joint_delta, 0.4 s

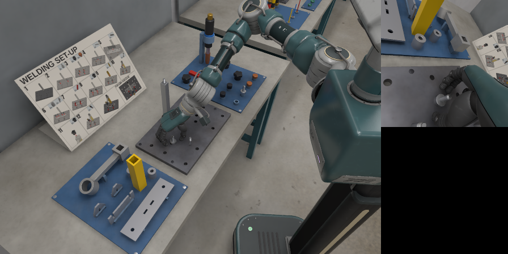R joints 90 63 -119 118 39 -40 62, 493 -184 27, 0 0 -100, 95 33 0, 43, tips 15 17 124, 24 76 125, 7 76 125, -10 41 64, -22 40 57. Torso joints 684. Base. Camera 399 471 860, 3 -65 -76, -100 -6 1

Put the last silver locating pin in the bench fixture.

R598576514569632448391497t500502500i500499500m500499500r500500502l501500502
